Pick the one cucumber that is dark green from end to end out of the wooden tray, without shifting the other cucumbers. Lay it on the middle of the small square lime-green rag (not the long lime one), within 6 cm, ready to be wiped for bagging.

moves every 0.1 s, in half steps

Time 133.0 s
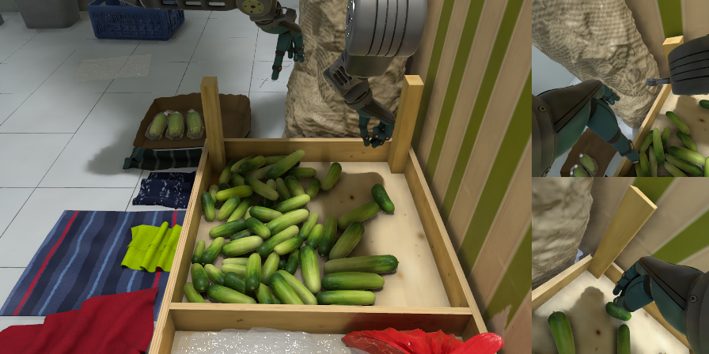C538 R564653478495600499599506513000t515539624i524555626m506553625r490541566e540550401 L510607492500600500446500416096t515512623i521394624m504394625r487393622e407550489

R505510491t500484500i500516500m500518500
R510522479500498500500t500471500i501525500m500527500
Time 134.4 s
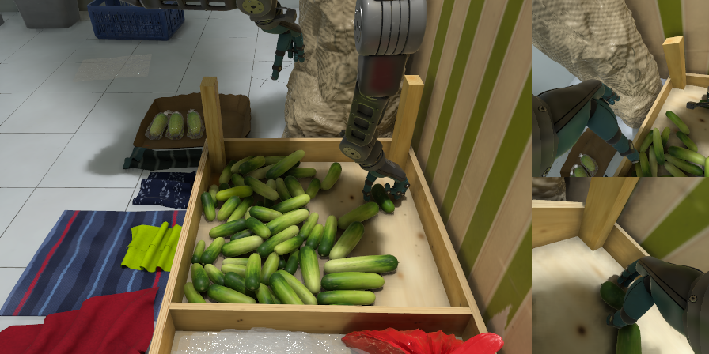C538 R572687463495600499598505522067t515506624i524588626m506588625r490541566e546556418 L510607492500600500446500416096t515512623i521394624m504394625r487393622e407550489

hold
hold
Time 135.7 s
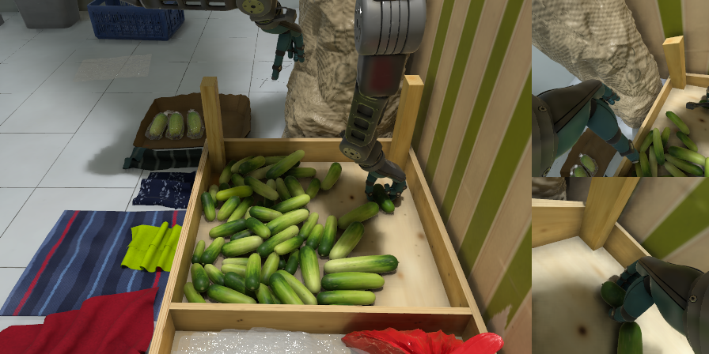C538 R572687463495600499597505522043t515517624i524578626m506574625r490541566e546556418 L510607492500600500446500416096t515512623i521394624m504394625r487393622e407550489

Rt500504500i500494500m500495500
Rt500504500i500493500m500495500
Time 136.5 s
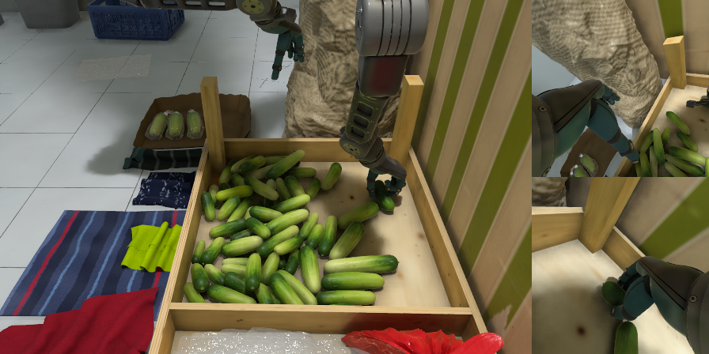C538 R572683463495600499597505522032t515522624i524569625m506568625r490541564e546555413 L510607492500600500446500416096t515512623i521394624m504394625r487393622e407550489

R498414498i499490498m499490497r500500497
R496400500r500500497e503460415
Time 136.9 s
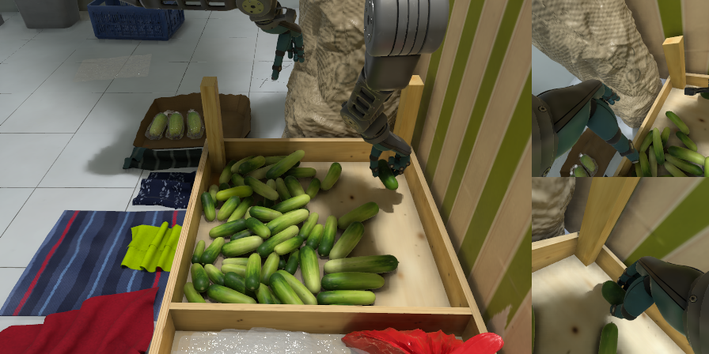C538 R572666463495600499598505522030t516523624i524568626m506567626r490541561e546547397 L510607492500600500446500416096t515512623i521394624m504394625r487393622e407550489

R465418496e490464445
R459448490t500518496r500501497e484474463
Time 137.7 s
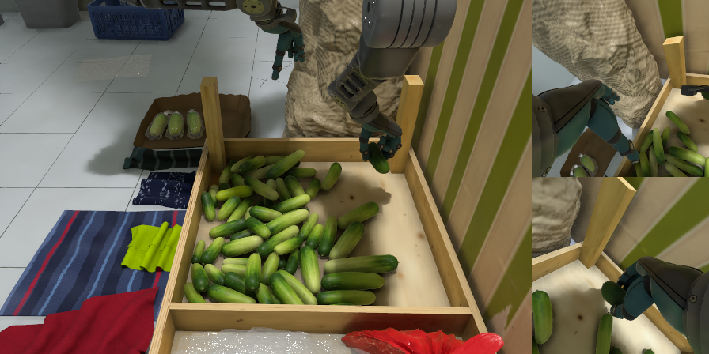C538 R563652461495600499597505522030t515523624i524568625m506567625r490542556e543541388 L510607492500600500446500416096t515512623i521394624m504394625r487393622e407550489

B499503498
B495509493
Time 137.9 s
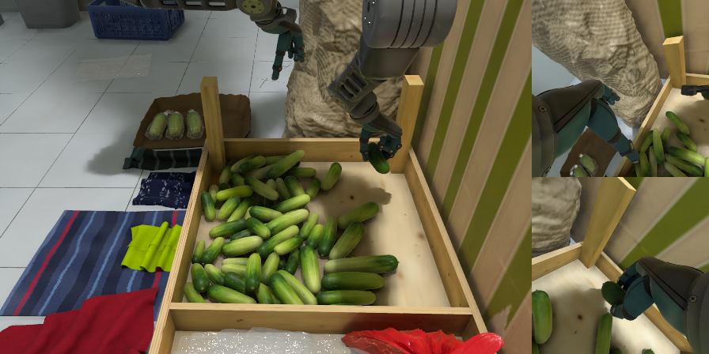C538 R563652461495600499598505522030t515523624i524568625m506567625r490542556e542541388 L510607492500600500446500416096t515512623i521394624m504394625r487393622e407550489

B489518486
B483528480
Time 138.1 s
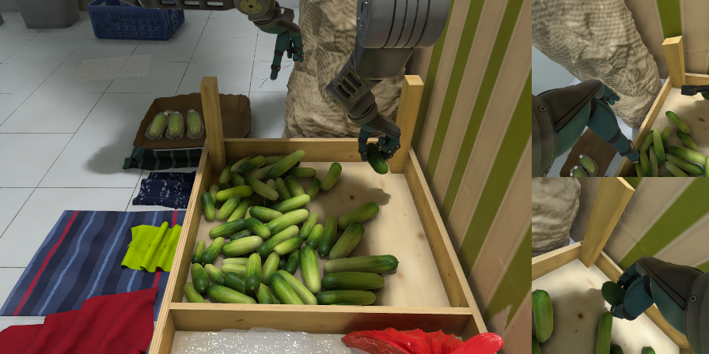C538 R562652460495600499598505520030t515523624i524568625m506567625r490542556e538541388 L509606492500600500445500417096t515512623i521394624m504394625r487393622e404550491

B478536474
B472543469
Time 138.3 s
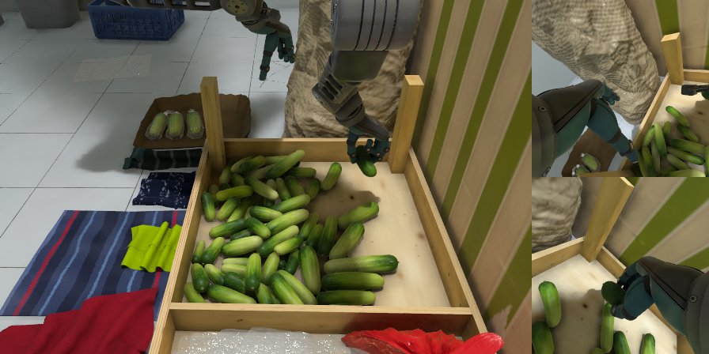C538 R553652458495600499598505517030t515523624i524568625m506567625r490542556e527541386 L501606491500600500442500419096t515512623i521394624m504394625r487393622e397550494

B467549464
Rt502519496r500501500 B463554460
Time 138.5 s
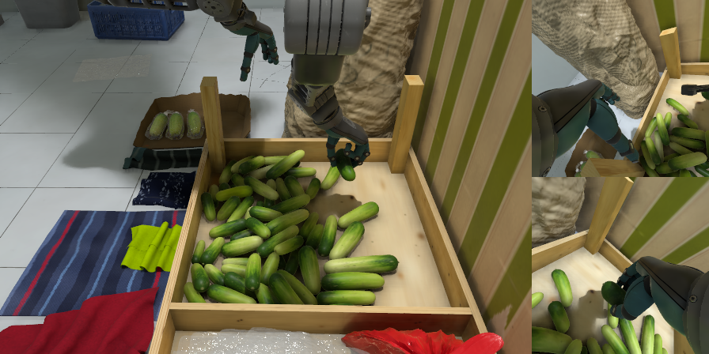C538 R540652454495600499599505512030t515523624i524568625m506567625r490542556e512541384 L490607490500600500438500422096t515512623i521394624m504394625r487393622e387550498

B459556456
B455557455
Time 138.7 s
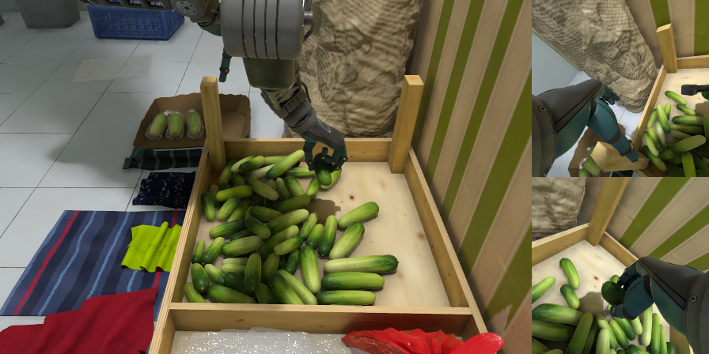C538 R526652450495600500600505506030t515523624i524568625m506567625r490543556e493541382 L478606489500600500433500425096t515512623i521394624m504394625r487393622e375550503

B453557454
B451555455
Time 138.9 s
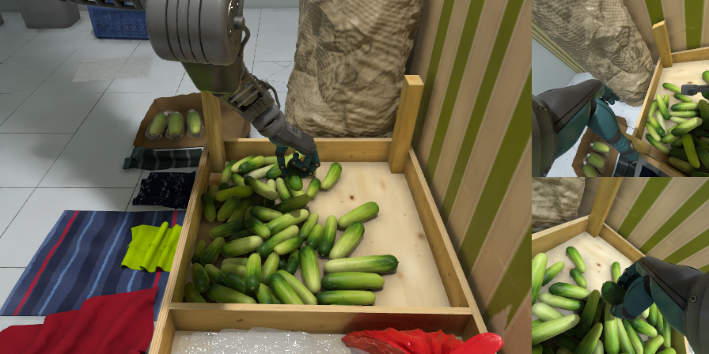C538 R509652446495600500600505499030t515523625i524568625m506567625r490543556e473541380 L464607488500600500429500430096t515512623i521394624m504394625r487393622e363550508

B451552455
B452548458
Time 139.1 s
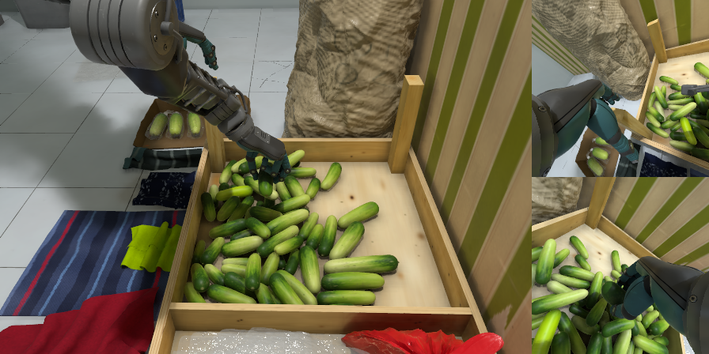C538 R493652442495600500600505493030t515523625i524568625m506567625r490543556e453541378 L450607487500600500424500435096t515512623i521394624m504394625r487393622e351550513

B454542461
B458536465
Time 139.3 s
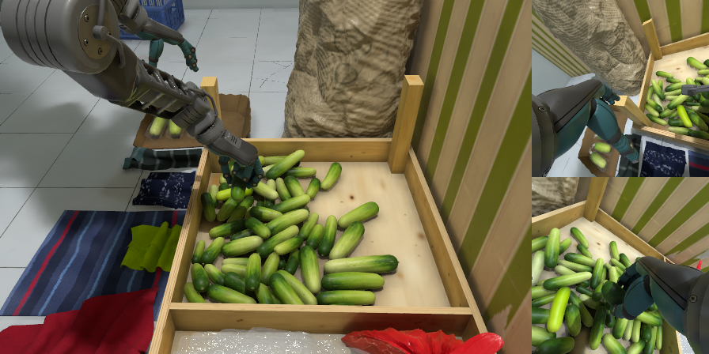C538 R478652439495600501599505487030t515523625i524568625m506567625r490543556e435541377 L438607486500600500421500439096t515512623i521394624m504394625r487393622e341550517

B463531470
B470524475
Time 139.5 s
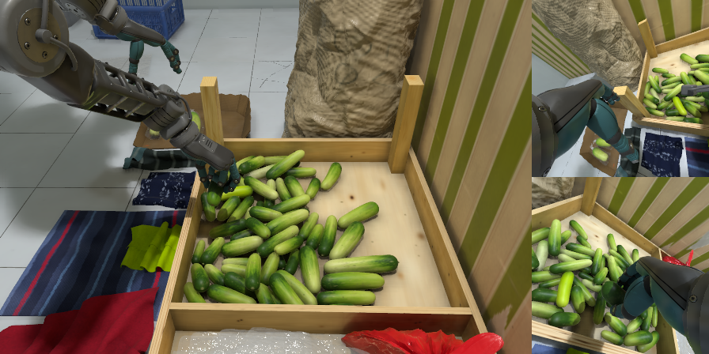C538 R466652435495600501598505483030t515523625i524568625m506567625r490543556e420541376 L429607484500600500418500443096t515512623i521394624m504394625r487393622e333550521

B477517482
B486511488
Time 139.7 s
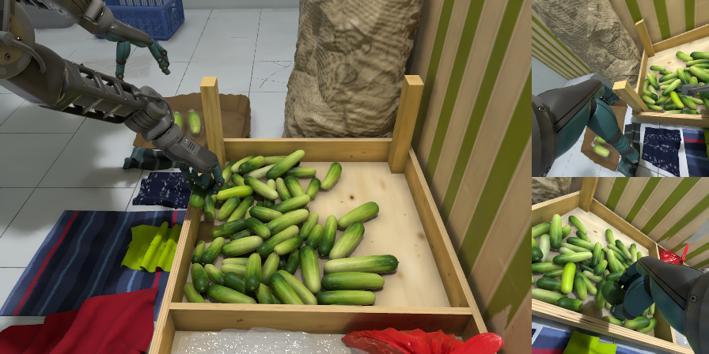C538 R458652434495600501598505480030t515523625i524568625m506567625r490543556e411541375 L422607484500600500417500445096t515512623i521394624m504394625r487393622e328550523

hold
hold
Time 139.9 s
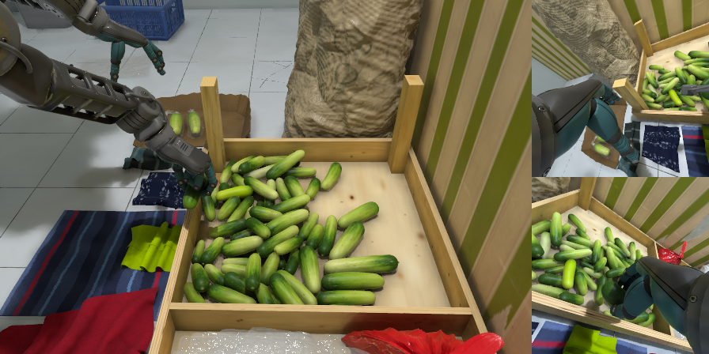C538 R456652433495600501598505479030t515523625i524568625m506567625r490543556e408541376 L421607483500600500416500446096t515512623i521394624m504394625r487393622e326550524

hold
hold
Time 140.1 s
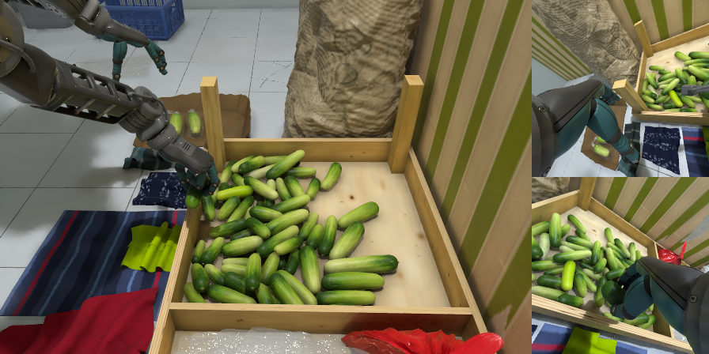C538 R458652433495600501598505479030t515523625i524568625m506567625r490543556e409541376 L422606483500600500416500446096t515512623i521394624m504394625r487393622e327550524

hold
hold
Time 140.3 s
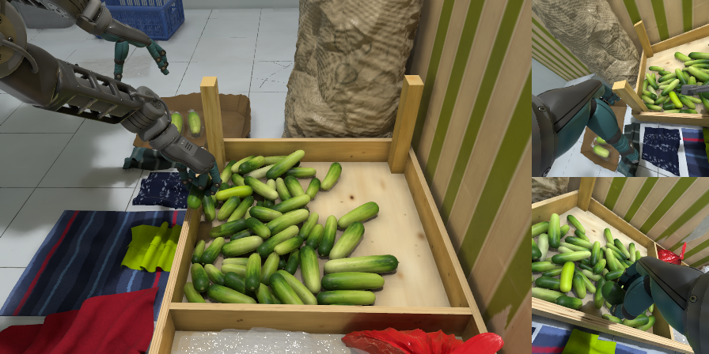C538 R458652433495600501598505479030t515523625i524568625m506567625r490543556e409541375 L423606483500600500416500446096t515512623i521394624m504394625r487393622e327550524

hold
hold
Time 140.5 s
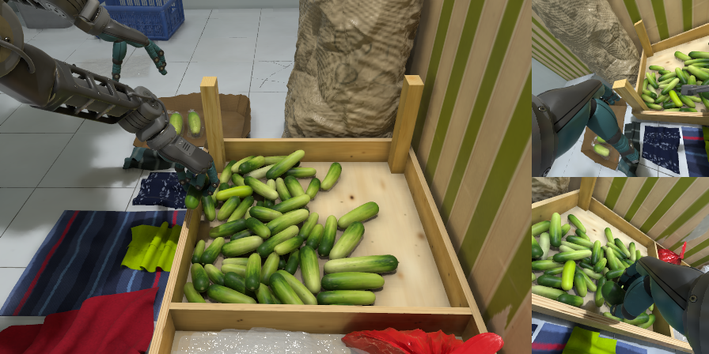C538 R457652433495600501598505479030t515523625i524568625m506567625r490543556e409541376 L422607483500600500416500446096t515512623i521394624m504394625r487393622e327550524

hold
hold
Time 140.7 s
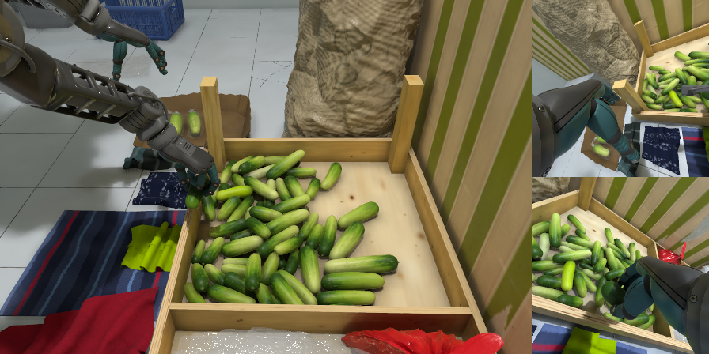C538 R458652433495600501598505479030t515523625i524568625m506567625r490543556e409541376 L422606483500600500416500446096t515512623i521394624m504394625r487393622e327550524

hold
R478508498500494502500
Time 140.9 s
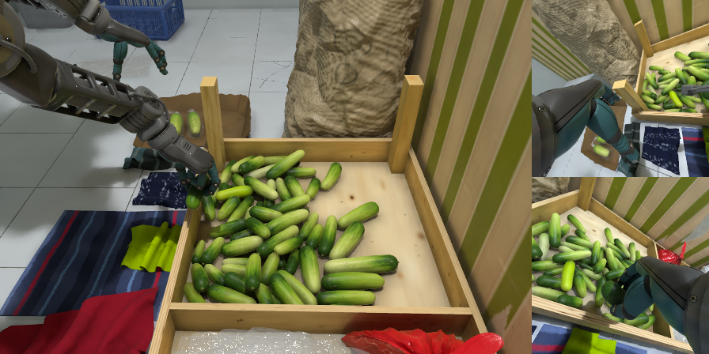C538 R458652433495600501598505479030t515523625i524568625m506567625r490543556e409541376 L422607483500600500416500446096t515512623i521394624m504394625r487393622e327550524

R457518494500486502500
R431530491500476504500
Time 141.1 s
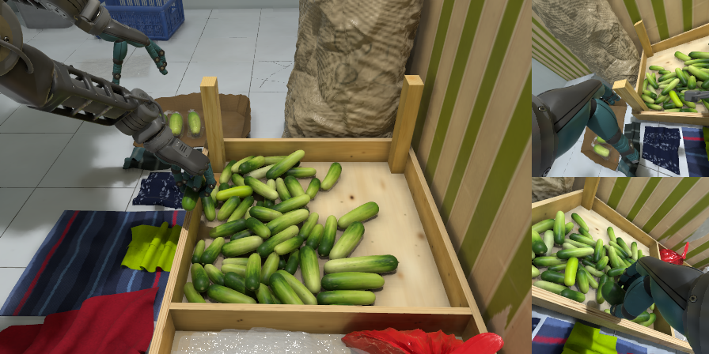C538 R454654433494600501598506484030t515523625i524568625m506567625r490543556e408541375 L422607483500600500416500446096t515512623i521394624m504394625r487393622e327550524

R415536491500470504500
R406544490501466506500
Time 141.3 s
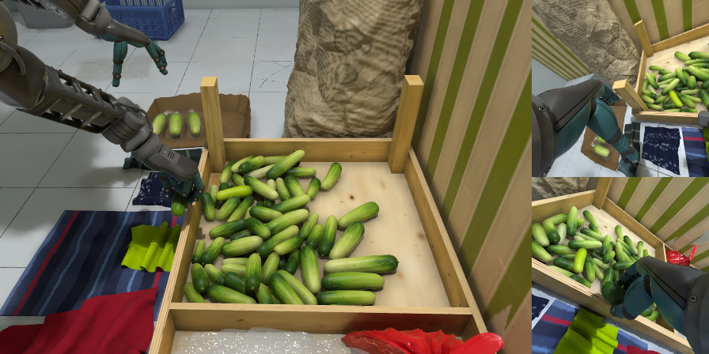C538 R446657432493600500600507494030t515523625i524568625m506567625r490543556e407540374 L422607483500600500416500446096t515512623i521394624m504394625r487393622e327550524

R409552492501466506500
R423570494501466506500e512520521 L500500502
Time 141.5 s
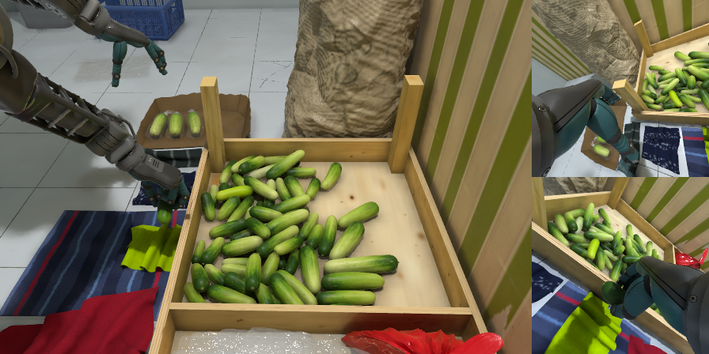C538 R438661431491600500600509503030t515523625i524568625m506567625r490543556e406540375 L422607483500600500416500446096t515512623i521394624m504394625r487393622e327550524

R439586494501468506500
R463592496500478504500
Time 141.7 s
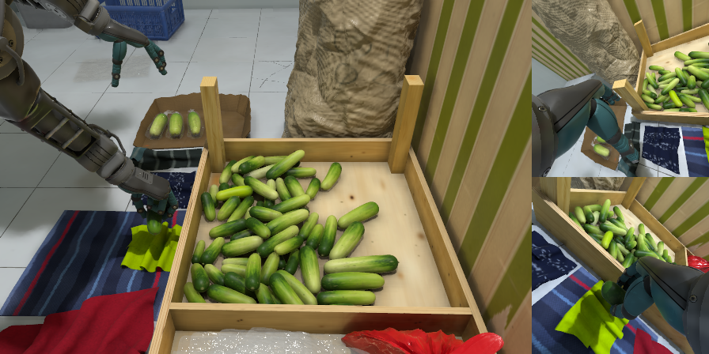C538 R429671430489599498598511517030t515523625i524568625m506567625r490543556e408544379 L422607483500600500416500446096t515512623i521394624m504394625r487393622e327550524

R479588496500490504500
R494572501
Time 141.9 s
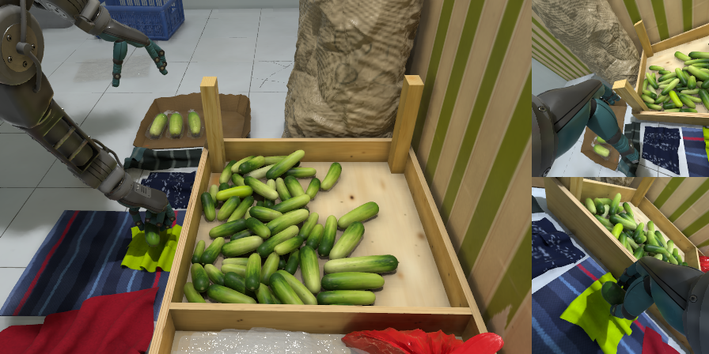C538 R427680430488599498597512521030t515523625i524568625m506567625r490543556e410548386 L422606483500600500416500446096t515512623i521394624m504394625r487393622e327550524

R498554500
R502540500498500500500
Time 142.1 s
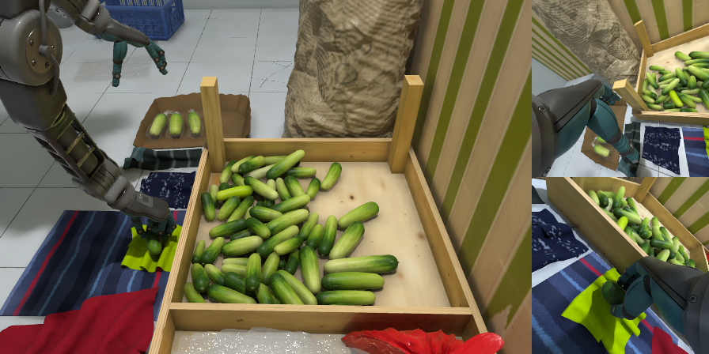C538 R427686430488599498597512522030t515523625i524568625m506567625r490543556e413552392 L422606484500600500416500446096t515512623i521394624m504394625r487393622e327550524

R502534500
R502520500t502520495i499489498m500489497
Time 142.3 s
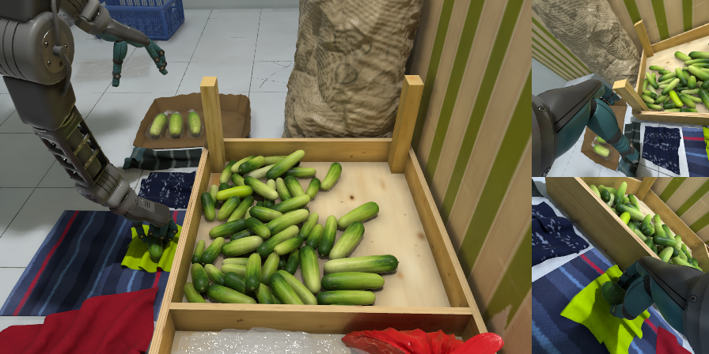C538 R427690430488599497597512522030t515523625i524568625m506567625r490543556e414554397 L422607483500600500416500446096t515512623i521394624m504394625r487393622e327550524

hold
hold
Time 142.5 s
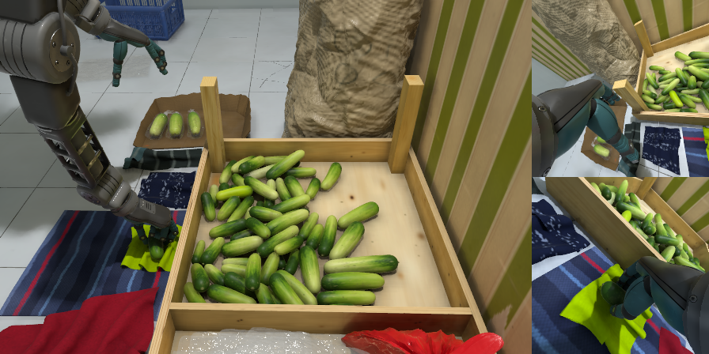C538 R427690430488599497597512522029t515523625i524567626m507567626r490543556e415554398 L422606484500600500416500446096t515512623i521394624m504394625r487393622e327550524

Rt502521495i498488497m499489496
hold
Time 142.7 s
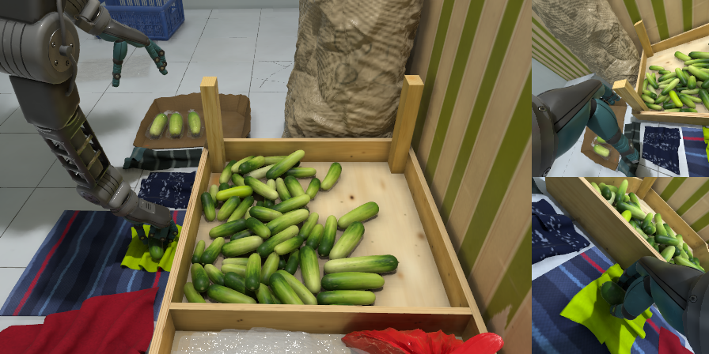C538 R427690430488599497597513521029t515523625i524567626m507567626r490543556e415554398 L422607483500600500416500446096t515512623i521394624m504394625r487393622e327550524

R500502500
hold
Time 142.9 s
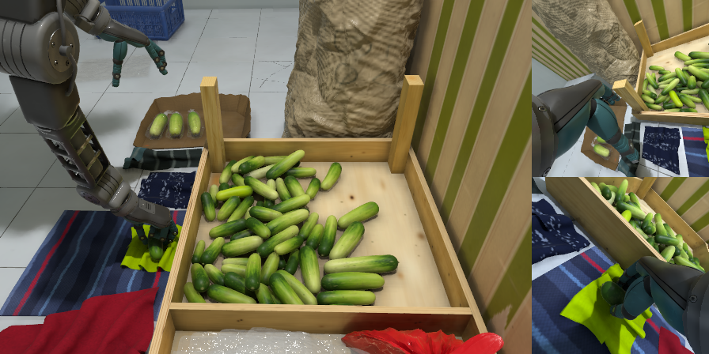C538 R427690430488599497597513521029t515523625i524567626m507567626r490543556e415554398 L422607483500600500416500446096t515512623i521394624m504394625r487393622e327550524

Rt501513497i499495498m500496498r500499502
Rt500499500i500508500m500508500r500499505
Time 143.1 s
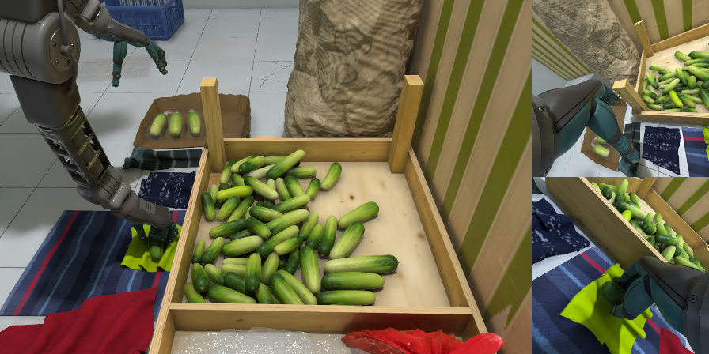C538 R427691430488599497597513521029t515522625i524567626m506566625r490543556e415554399 L422607484500600500416500446096t515512623i521394624m504394625r487393622e327550524

Rt500488500i500516500m500516500r500497508
Rt500486500i500516500m500517500r500498507
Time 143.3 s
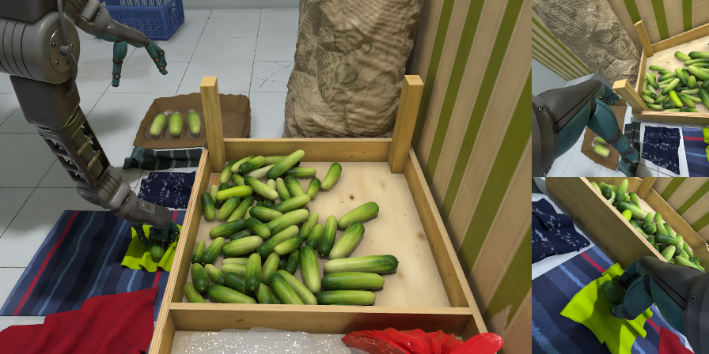C538 R427691430488599497597513521040t515520625i524575626m507575626r490541561e415554399 L422607483500600500416500446096t515512623i521394624m504394625r487393622e327550524

Rm500511500r500499505
Rt500496500i500503500m500503500
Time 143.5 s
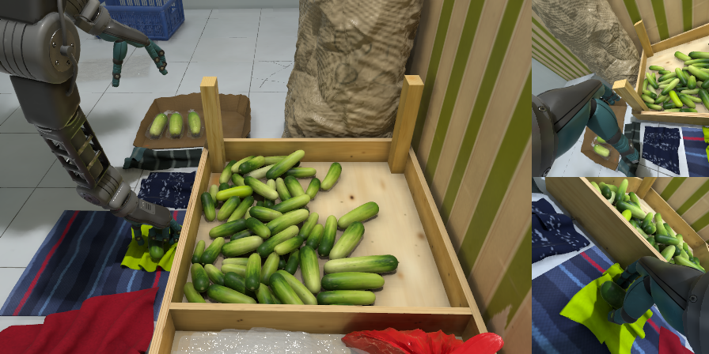C538 R427691430488599497597513521059t515510625i524584626m507584625r490540565e415554399 L422607483500600500416500446096t515512623i521394624m504394625r487393622e327550524

hold
R500498500i500499500
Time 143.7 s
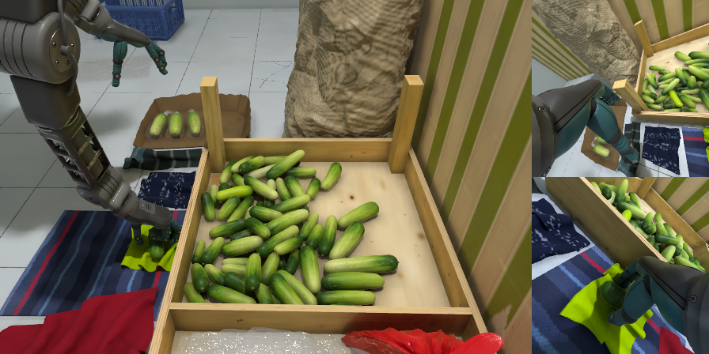C538 R427691430488599497597513521060t515509625i524585626m507584625r490540566e415554399 L422607484500600500416500446096t515512623i521394624m504394625r487393622e327550524

R500484500
R500464500
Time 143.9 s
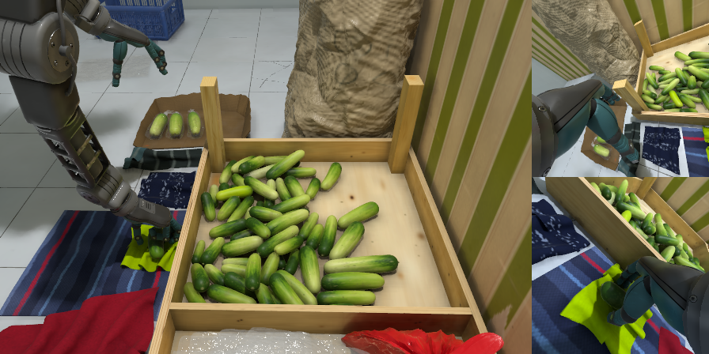C538 R427690430488599497597513521060t515509625i524584626m507584626r490540566e414554397 L422607484500600500416500446096t515512623i521394624m504394625r487393622e327550524

R500440498
R500420496
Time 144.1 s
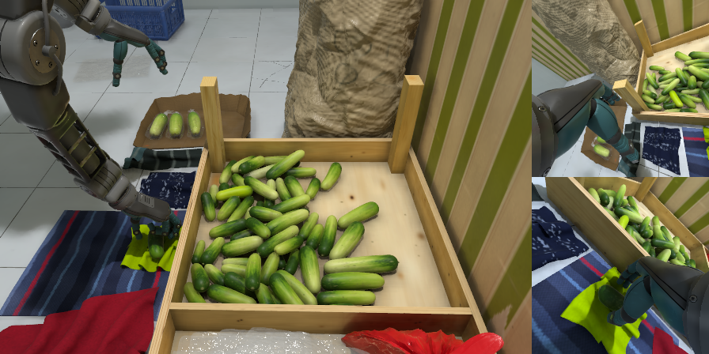C538 R427684430488599497597513521060t515509625i524584626m507584626r490540566e411550390 L422607484500600500416500446096t515512623i521394624m504394625r487393622e327550524

R500404496
R500396500
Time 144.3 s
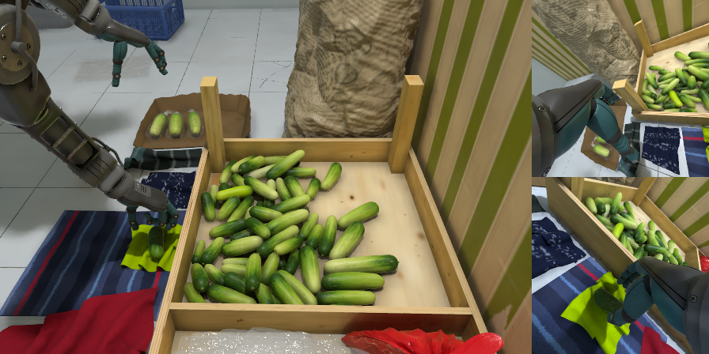C538 R427675430487599497597513521060t515509625i524584626m507584626r490540566e408545381 L422607483500600500416500446096t515512623i521394624m504394625r487393622e327550524

R498398502e486444427
R496408502
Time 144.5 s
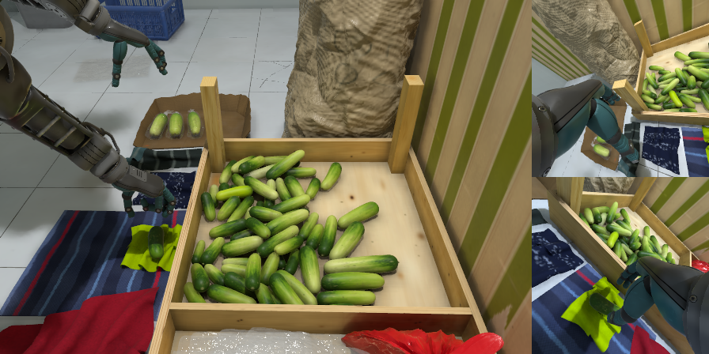C538 R427664430487599497597513521060t515509625i524584626m507584626r490540566e406539374 L422607483500600500416500446096t515512623i521394624m504394625r487393622e327550524

R498430500
R498452498
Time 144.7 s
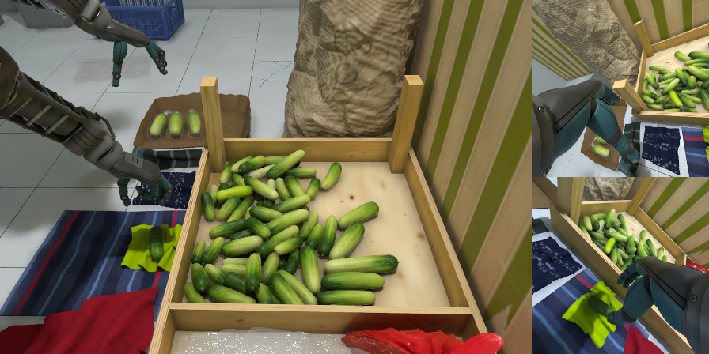C538 R426656430487599497597513522060t515509625i524584626m507584626r490540566e406535369 L422607483500600500416500446096t515512623i521394624m504394625r487393622e327550524

R500476498
hold
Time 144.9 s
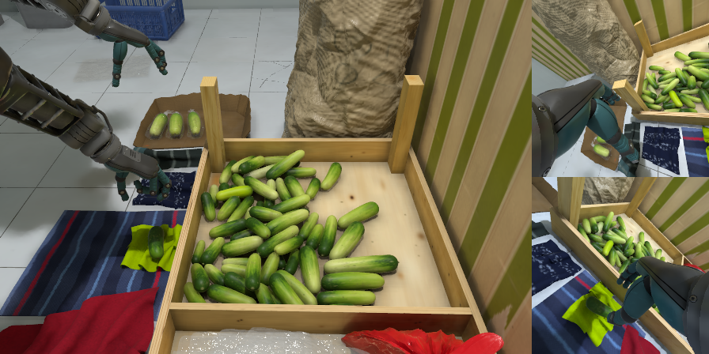C538 R426653430488599497597513521060t515509625i524584626m507584626r490540566e405533367 L422607483500600500416500446096t515512623i521394624m504394625r487393622e327550524

hold
hold
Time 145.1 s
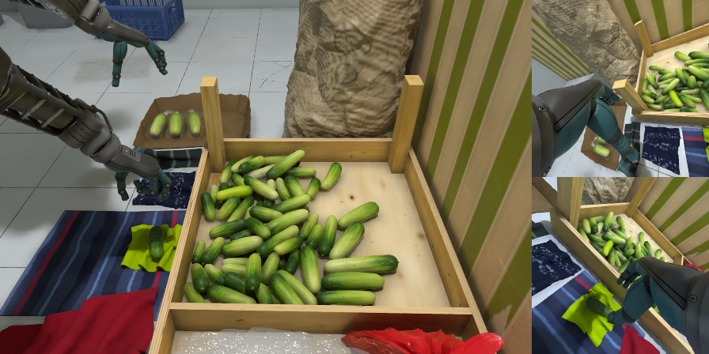C538 R426653430488599497597513521060t515509625i524584626m507584626r490540566e405533367 L422607484500600500416500446096t515512623i521394624m504394625r487393622e327550524

hold
hold
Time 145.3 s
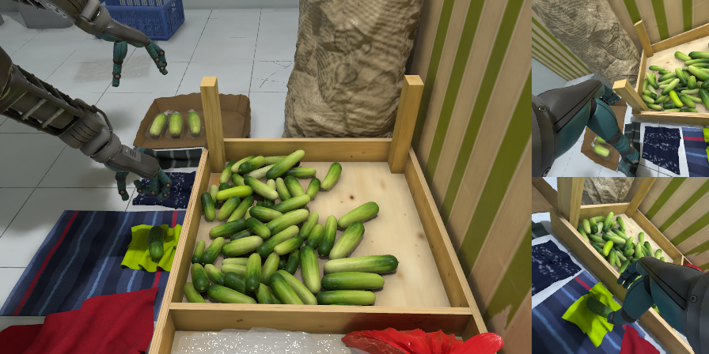C538 R427653430488599497597513521060t515509625i524584626m507584626r490540566e405533367 L422607484500600500416500446096t515512623i521394624m504394625r487393622e327550524

hold
hold
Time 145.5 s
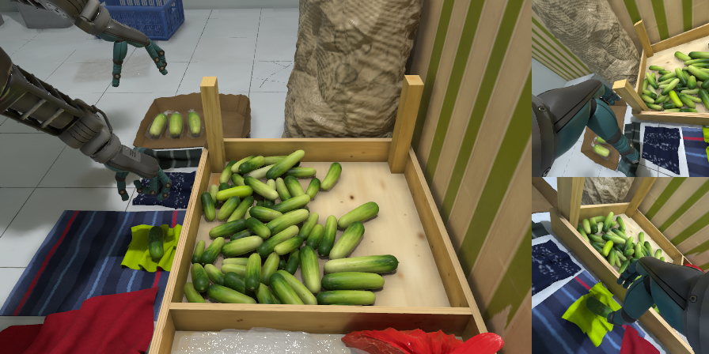C538 R426653430488599497597513521060t515509625i524584626m507584626r490540566e405533367 L422607483500600500416500446096t515512623i521394624m504394625r487393622e327550524

hold
